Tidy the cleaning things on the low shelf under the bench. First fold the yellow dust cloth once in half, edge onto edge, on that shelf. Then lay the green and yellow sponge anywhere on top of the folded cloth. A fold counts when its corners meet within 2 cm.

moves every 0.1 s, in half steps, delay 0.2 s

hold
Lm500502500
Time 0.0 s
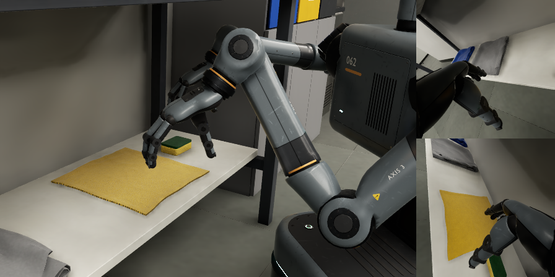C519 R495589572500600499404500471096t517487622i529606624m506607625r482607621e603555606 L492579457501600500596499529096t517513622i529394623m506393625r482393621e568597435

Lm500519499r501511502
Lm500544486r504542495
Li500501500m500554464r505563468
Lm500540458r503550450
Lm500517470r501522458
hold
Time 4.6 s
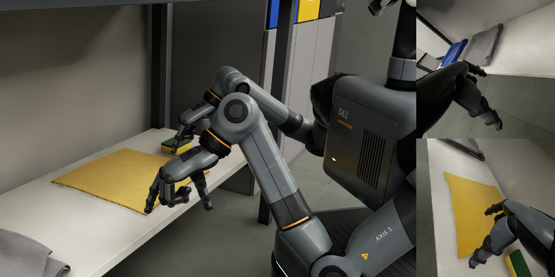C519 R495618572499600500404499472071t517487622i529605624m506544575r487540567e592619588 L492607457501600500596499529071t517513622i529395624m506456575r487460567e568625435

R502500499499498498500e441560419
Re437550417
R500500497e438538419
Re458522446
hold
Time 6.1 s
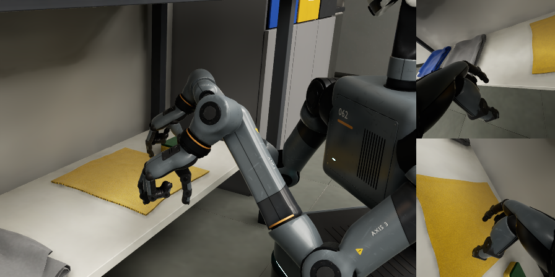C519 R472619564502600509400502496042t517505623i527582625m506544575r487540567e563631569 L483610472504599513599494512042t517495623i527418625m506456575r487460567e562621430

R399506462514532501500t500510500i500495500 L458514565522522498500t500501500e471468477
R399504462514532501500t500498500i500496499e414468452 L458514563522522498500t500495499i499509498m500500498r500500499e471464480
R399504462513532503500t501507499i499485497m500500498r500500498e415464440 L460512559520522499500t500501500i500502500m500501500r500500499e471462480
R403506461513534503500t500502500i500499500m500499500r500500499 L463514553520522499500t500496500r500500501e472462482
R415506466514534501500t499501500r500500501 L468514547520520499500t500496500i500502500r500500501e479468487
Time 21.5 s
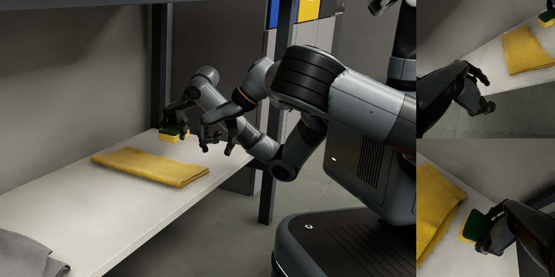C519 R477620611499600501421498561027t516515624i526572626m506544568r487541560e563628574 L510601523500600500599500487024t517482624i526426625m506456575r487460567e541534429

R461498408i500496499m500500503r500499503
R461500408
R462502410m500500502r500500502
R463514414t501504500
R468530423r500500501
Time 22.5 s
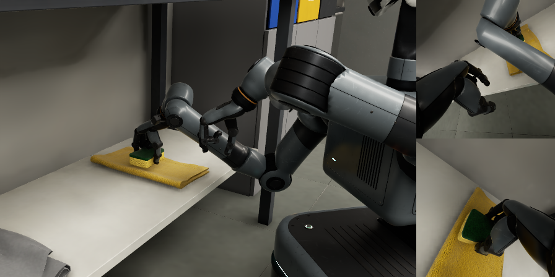C519 R462629575499600501421499561028t516513624i526573625m506544573r487540565e556631562 L510601523500600500599500487024t517482624i526426625m506456575r487460567e541534429

R500504500
Rt501507500i500494499m500500499
Ri500493499m500500498r500500498
Rt501507500m500500498
Rt500502500i500499500m500500499r500500499
Rt500493501i501512501m500500502r500500502
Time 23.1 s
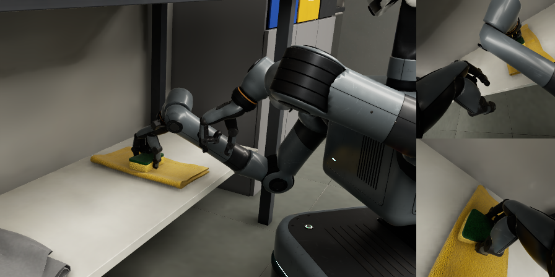C519 R461631575499600500421499561026t516515624i526572625m506544571r487540563e557632562 L510601523500600500599500487024t517482624i526426625m506456575r487460567e541534429

Rt501487500i502519500m500500504r500500504
Rt501488500i502516499m500500504
Ri501510499
Ri500503499
Rt500500499
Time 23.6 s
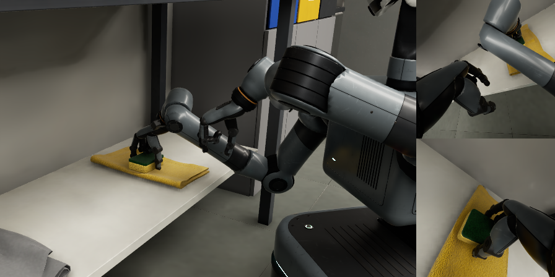C519 R461631575499600500421499561051t517501624i528592625m506544575r487540566e557632562 L510601523500600500599500487024t517482624i526426625m506456575r487460567e541534429

Rt500501500i500499500
hold
R500498500
R500482500
R503462500
R510432497e470482511
R523412494
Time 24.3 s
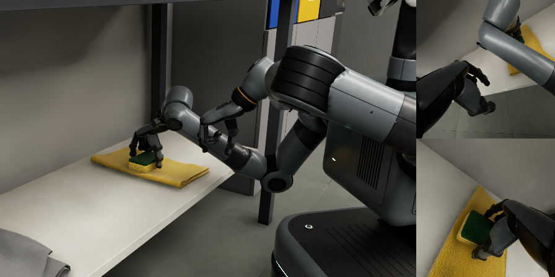C519 R462627575499600500421499561051t517501624i528592625m506544575r487540567e555631562 L510601523500600500599500487024t517482624i526426625m506456575r487460567e541534429

R550418488
R571438486e507496518
R569458487e539468592
R555472488e557436639
R550480488e556426625
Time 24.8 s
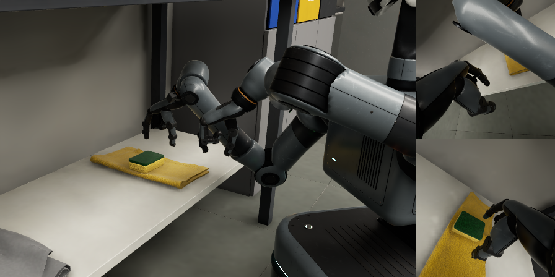C519 R475609572498600501421498561050t517501624i528592625m506544575r487540567e555626572 L510601523500600500599500487024t517482624i526426625m506456575r487460567e541534429

R548482486e547436588
R550480488e540444565
R545482489e535452549
R528488493e520468528
R510496497
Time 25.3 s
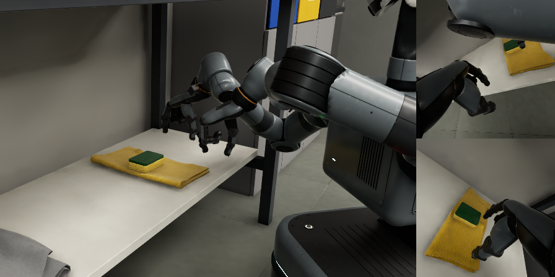C519 R488604568499600500421499561050t517501624i528592625m506544575r487540567e568610595 L510601523500600500599500487024t517482624i526426625m506456575r487460567e541535429

hold
R500500500500502500500
hold
hold
hold
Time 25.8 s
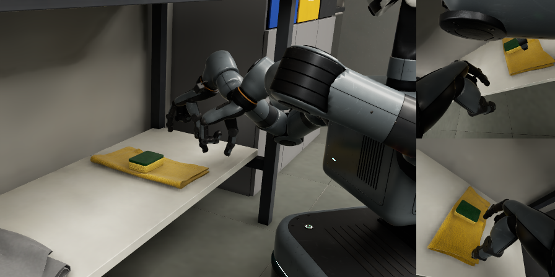C519 R489604568499600500421499561050t517501624i528592625m506544575r487540567e569609596 L510601523500600500599500488024t517482624i526426625m506456575r487460567e541534429

hold
hold
hold
hold
hold
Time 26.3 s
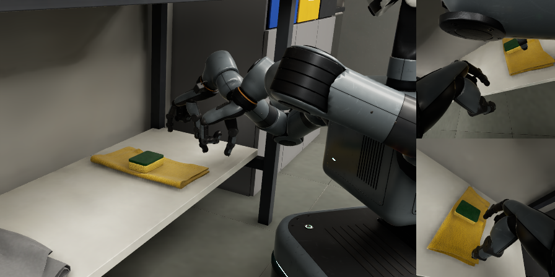C519 R489604568499600500421499561050t517501624i528592625m506544575r487540567e569609596 L510601523500600500599500487024t517482624i526426625m506456575r487460567e541534429

hold
hold
hold
hold
hold
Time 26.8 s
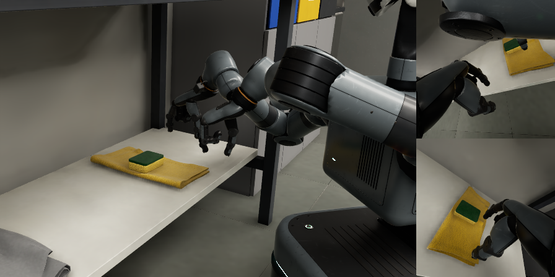C519 R489604568499600500421499561050t517501624i528592625m506544575r487540567e569609596 L510601523500600500599500487024t517482624i526426625m506456575r487460567e541534429

done
